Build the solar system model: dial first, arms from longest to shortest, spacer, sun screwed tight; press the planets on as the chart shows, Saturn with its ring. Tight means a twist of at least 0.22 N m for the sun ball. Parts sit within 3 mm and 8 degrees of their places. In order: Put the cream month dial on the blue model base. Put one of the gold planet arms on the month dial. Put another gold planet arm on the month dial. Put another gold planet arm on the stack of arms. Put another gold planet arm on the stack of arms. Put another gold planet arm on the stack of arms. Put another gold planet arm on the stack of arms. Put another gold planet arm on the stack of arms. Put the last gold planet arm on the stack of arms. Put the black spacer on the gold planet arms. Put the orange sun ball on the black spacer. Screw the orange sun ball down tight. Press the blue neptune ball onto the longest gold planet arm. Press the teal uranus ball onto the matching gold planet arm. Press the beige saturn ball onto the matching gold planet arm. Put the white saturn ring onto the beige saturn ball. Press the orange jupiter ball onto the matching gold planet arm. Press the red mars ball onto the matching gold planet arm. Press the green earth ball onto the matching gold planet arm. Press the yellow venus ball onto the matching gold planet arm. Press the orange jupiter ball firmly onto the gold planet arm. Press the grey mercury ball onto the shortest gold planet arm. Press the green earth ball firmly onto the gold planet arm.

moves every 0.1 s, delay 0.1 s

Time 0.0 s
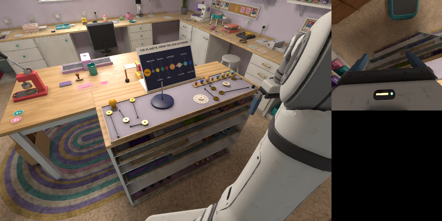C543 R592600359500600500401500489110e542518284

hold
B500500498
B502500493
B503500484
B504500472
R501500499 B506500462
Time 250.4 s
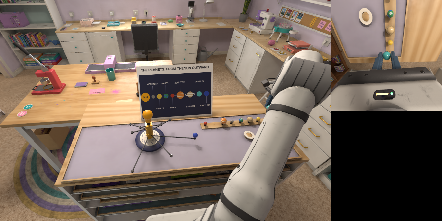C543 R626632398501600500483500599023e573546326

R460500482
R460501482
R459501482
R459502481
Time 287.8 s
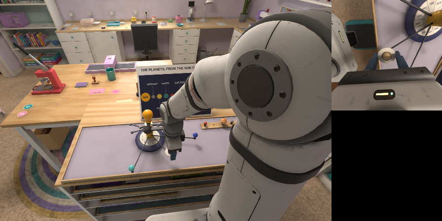C543 R503641341500600500484500599049e526516280

R500491500
R500493500
R500496500
R500499500
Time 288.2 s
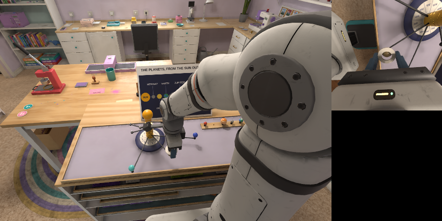C543 R503638341500600500484500599049e527516277

R500502500
R500504500
R500506500
R500506500
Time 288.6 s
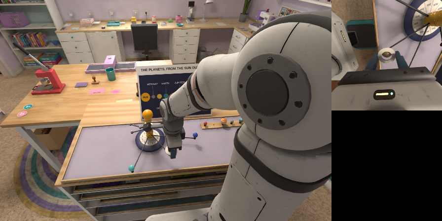C543 R503639341500600500484500599049e527516278

R500506501
R500505500
R500503500
R500501500
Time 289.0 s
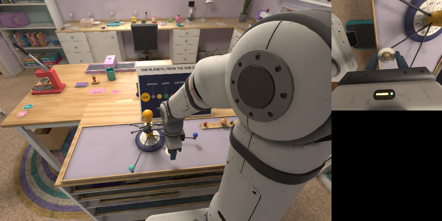C543 R503642341500600500484500599049e526516280

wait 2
R500501500
R500502500
R501503500
R501504499
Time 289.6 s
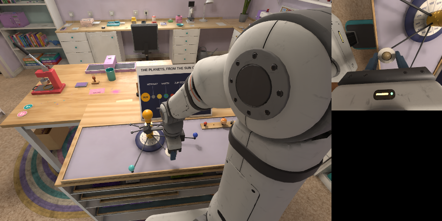C543 R503642342500600500484500599049e526517281

R500503499
R500502500
R500502500
R500503500
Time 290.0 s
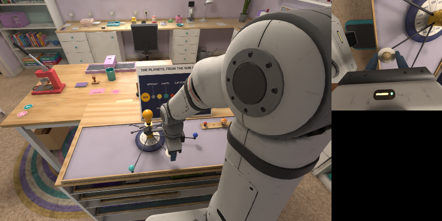C543 R504644341500600500484500599049e525517282

R500504500
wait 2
R500502500
R500501500
R500500500
hold
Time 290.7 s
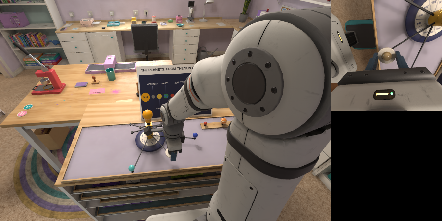C543 R504644341501600500484500599049e525517282

R500500500500500500505
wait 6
R500499500
hold
hold
hold
R500498500500500500490
R501495500
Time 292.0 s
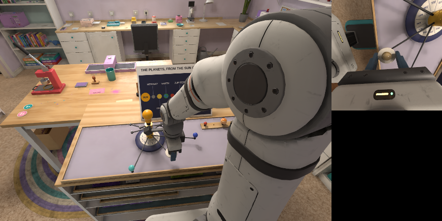C543 R504643341500600500484500599049e525517281

R501492499
R500490499
R499491500
R499493500
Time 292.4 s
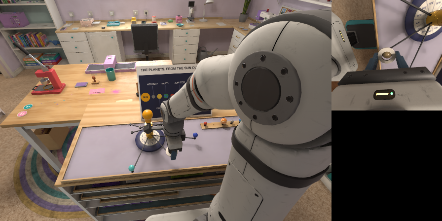C543 R504640341500600500484500599049e526516279

R500496500
hold
R500502500
R499505501
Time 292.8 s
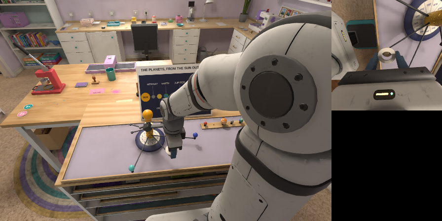C543 R504638341500600500484500599049e527516277

R500508501
R500509500
R501508500
R501506499
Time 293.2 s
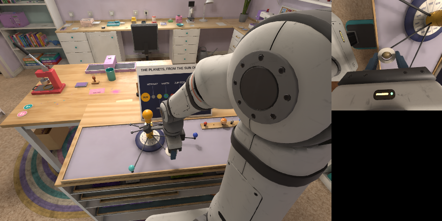C543 R504641341501600500484500599049e526516280

R501505500
R500504500
R500504500
R500503500
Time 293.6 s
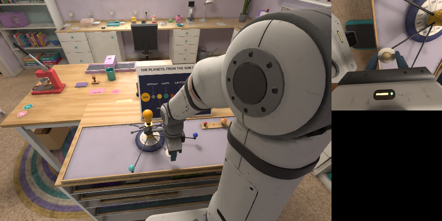C543 R504644341500600500484500599049e525517282

R500504500
hold
R500504500
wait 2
R500503500
R500501500500500500515
R500501500500500500513
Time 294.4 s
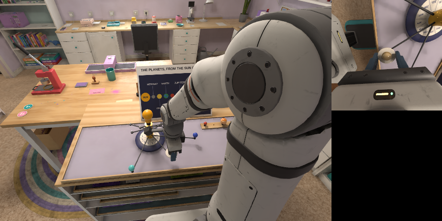C543 R504644341500600500484500599049e525517282

hold
hold
hold
hold
hold
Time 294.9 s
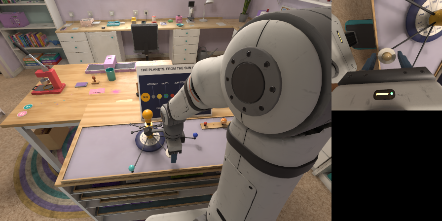C543 R504644341500600500484500599062e525517282

hold
R500495500
R499489500
R499483500
R500479501
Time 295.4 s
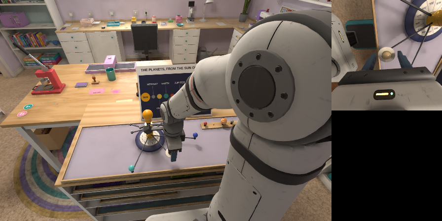C543 R504641341500600500484500599062e526516280

R504476504
R510477508
R522487516
R532498525500500500496
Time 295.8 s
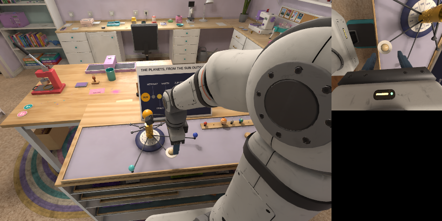C543 R507631344500600501483500599062e529516274

R537504529
R538506529
R537505528500500499507
R537505528
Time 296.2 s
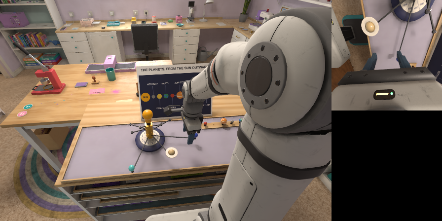C543 R523633356500600500484500599058e529517281

R537506529
R538507530500500500495
R538506531
R538506531501500499500
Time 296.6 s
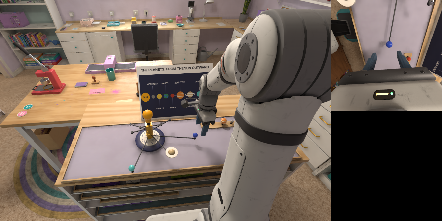C543 R539635369499600499484501599058e532519294

R538505530
R538505529
R538505529
R537505528500500500494
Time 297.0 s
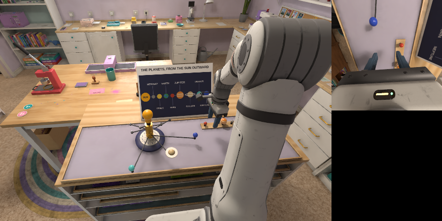C543 R556637382500600500484500599053e538524306

R536505528
R535506528
R529511523
R521516516
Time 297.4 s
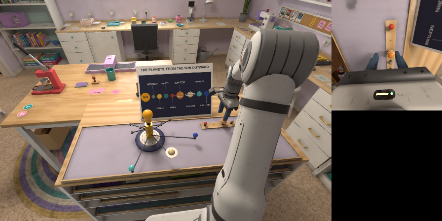C543 R571640394499600500484500599047e546530318

R512516509
R505515503
R501511500
R500508500
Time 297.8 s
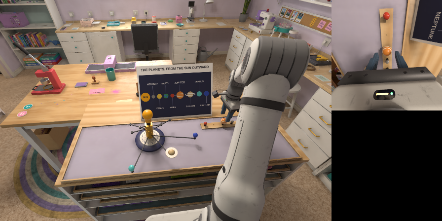C543 R576647397500600500484500599047e550535324

hold
hold
hold
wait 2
R500503500500500500496
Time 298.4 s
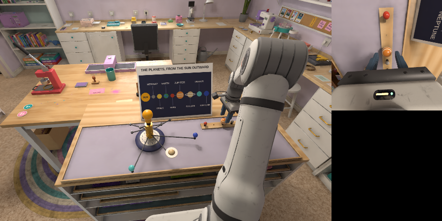C543 R576648397500600500484500599047e551536325

R501505500
R502508500
R502510500
R502511500
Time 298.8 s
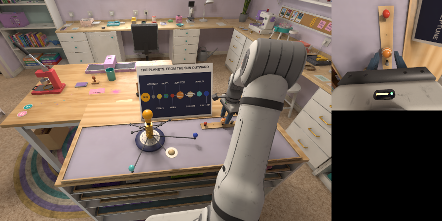C543 R576651397500600500483500599043e551537326

R502510499
R501508500
R500506500
R499505500
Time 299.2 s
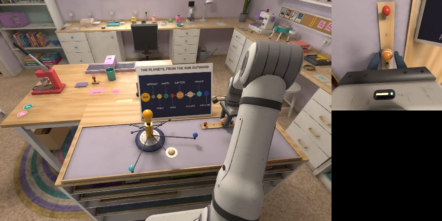C543 R577655397500600500484500599043e552539328

R499503500
hold
R500500500
hold
hold
R500500500500500500494
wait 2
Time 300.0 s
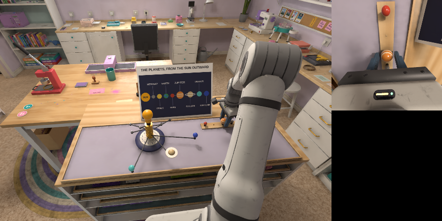C543 R577656397500600500484500599043e552539329

hold
R500500500500500500494
hold
R500500500500500500494
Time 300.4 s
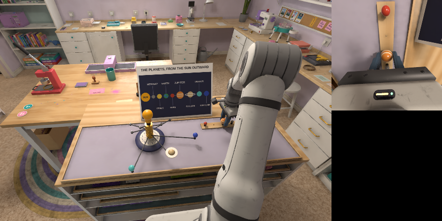C543 R577656397500600500484500599033e552539329

hold
R500500500500500500494
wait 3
R500498500
R500496500
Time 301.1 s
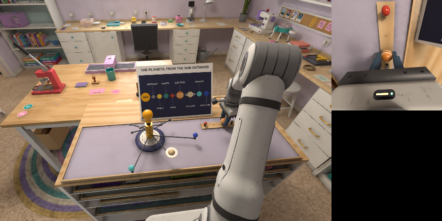C543 R577656397500600500484500599033e552539329

R500493499
R500490499
R500484500
R500478500
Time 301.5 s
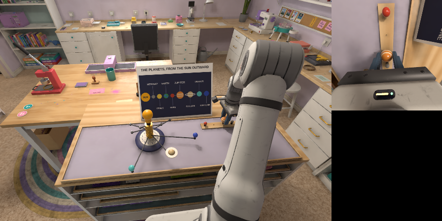C543 R577652397500600500484500599033e552538327

R500474500
R499472499
R495472499
R488473499
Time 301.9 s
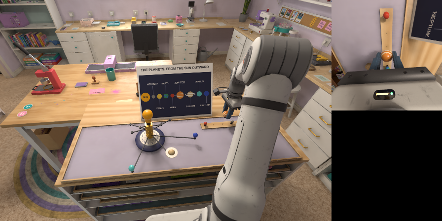C543 R576641397500600500484500599033e550534323

R475481498
R464489497
R459494496
R458495496500500500500
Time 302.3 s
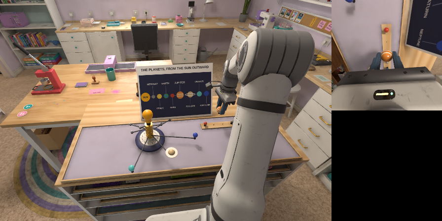C543 R564634396500600500484500599033e545530318

R457496496
R455496497
R456495498
R457495499
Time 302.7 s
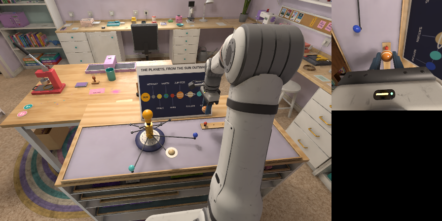C543 R545632395501600500484500599033e537527315

R458494498
R458494497
R458495497
R457497498
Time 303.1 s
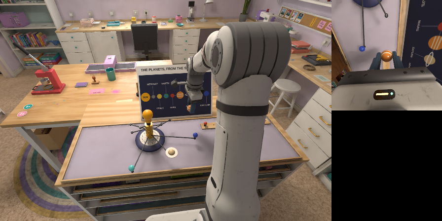C543 R526630394501600500484500599033e530526312

R456498498
R458499496
R467503496
R478508498
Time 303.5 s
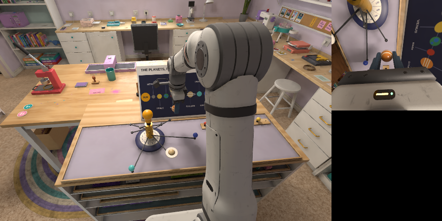C543 R508629393501600500484500599033e523526312

R490510499
R497509499
R500507499
R501505500
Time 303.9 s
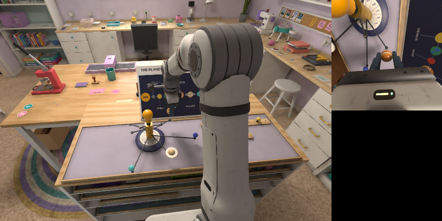C543 R504633392500600500484500599033e521527314

hold
hold
hold
R500501500
R500502500
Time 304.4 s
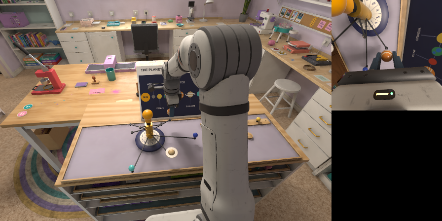C543 R504634392500600500484500599033e521528314

R500504500
R500505499
R500505500
R500504500
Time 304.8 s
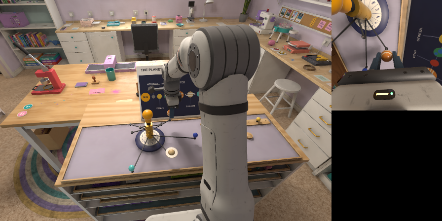C543 R504636392500600500484500599033e520528315

R500503500
R500503499
hold
R499501500
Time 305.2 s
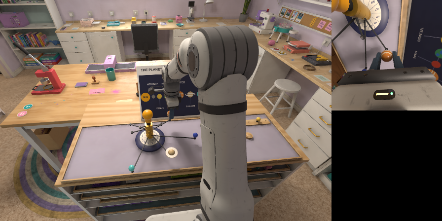C543 R504637392500600500484500599033e520528315

hold
hold
hold
R501502500
R501503500
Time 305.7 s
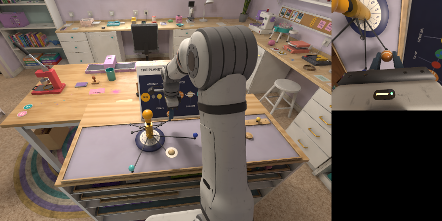C543 R504638392500600500484500599033e520529316

R501504500
R500505500
R500506500
R500506500
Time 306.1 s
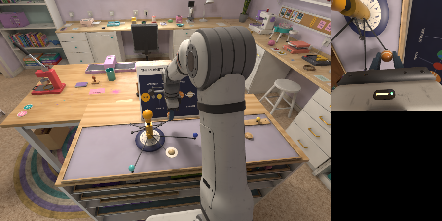C543 R504639392500600500484500599033e520529317

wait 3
R500501500
hold
R500502500
hold
hold
R500501500
R500500500
R500499500
R500498500
hold
hold
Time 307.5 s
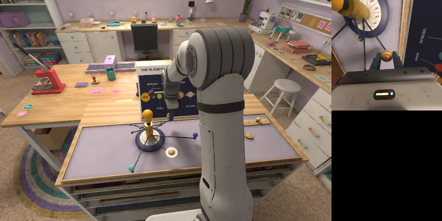C543 R504641392500600500484500599033e520529317

R500498500500500500514
hold
hold
hold
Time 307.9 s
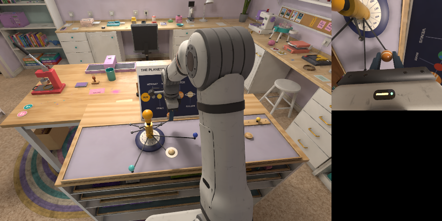C543 R504640392500600500484500599034e520529317

hold
hold
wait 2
R501494500
R501488500
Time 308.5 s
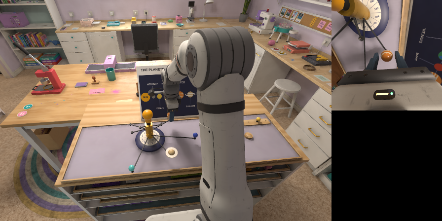C543 R504640392500600500484500599047e520529317

R501482500
R503479500
R517484501
R533493501500500500493
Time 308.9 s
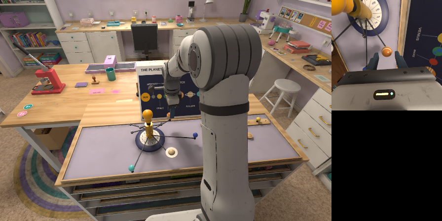C543 R504633392500600500484500599047e521527314

R543503501
R546509501
R548513502
R548513503500500500492
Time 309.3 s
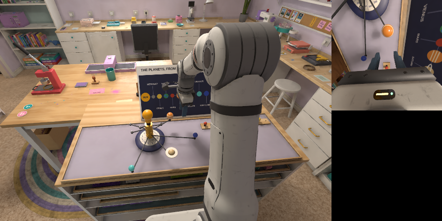C543 R521633393500600500484500599040e527527313

R548512504
R546512503
R540515502
R531518501
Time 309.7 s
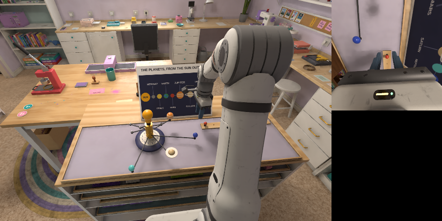C543 R542639394499600500484500599032e535529317

R517519500
R506517500
R501513500
R500509500
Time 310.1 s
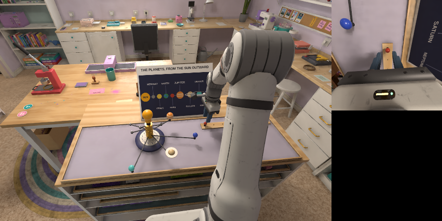C543 R551647394500600500483500599032e539532321

R500505500
R500502500
hold
hold
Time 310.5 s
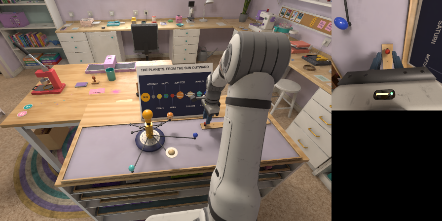C543 R551650394500600500484500599032e539533323

R501503500500500500496
R501506501
R501509501
R501511502500500500506
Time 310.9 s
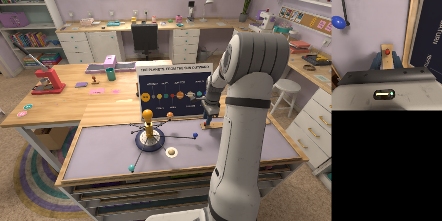C543 R551651395500600500484500599028e540533323

R501511501500500500515
R501511501
R500509501
R499506500500500500495
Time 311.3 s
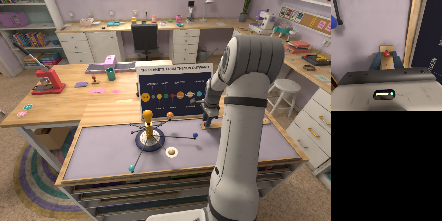C543 R552656395500600500484500599037e540535326

R499504500
hold
R500501500
hold
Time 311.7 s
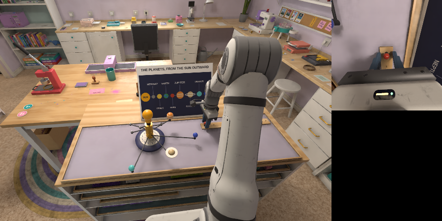C543 R551658395500600500484500599029e540536328

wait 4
R500500499500500500494
hold
hold
R501500500500500500494
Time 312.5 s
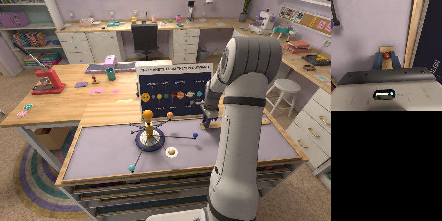C543 R551658395500600500484500599021e540536328

hold
R500500500500500500494
hold
R500500500500500500494
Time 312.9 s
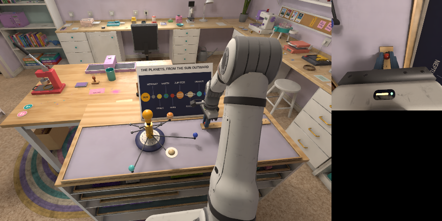C543 R552658395500600500484500599017e540536328

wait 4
R500498500
R500495500
R500492500
R500490499
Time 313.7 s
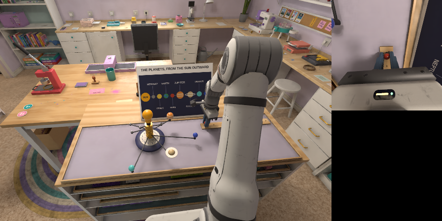C543 R552657395500600500484500599017e540536327

R499483499
R499475499
R498471500
R495471501
